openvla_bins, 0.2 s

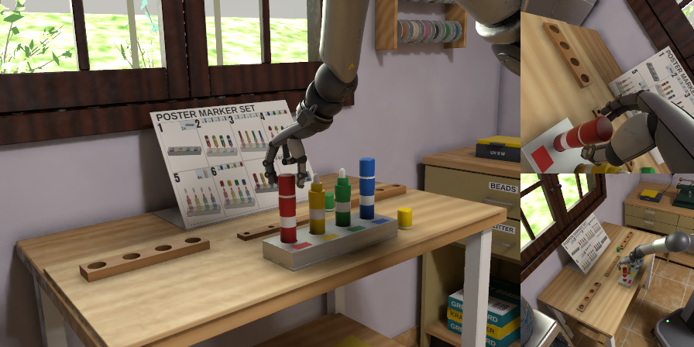R 48 11 913, 3 98 21, -76 -12 65, 48, tips 13 9 105, 20 69 105, 5 69 106, -8 34 53. Base. Camera 365, -4 -98 -21

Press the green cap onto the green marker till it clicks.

128 128 128 128 128 128 150 128 129 128 128 128 128 128 128 128 128 128 129 128 128 128
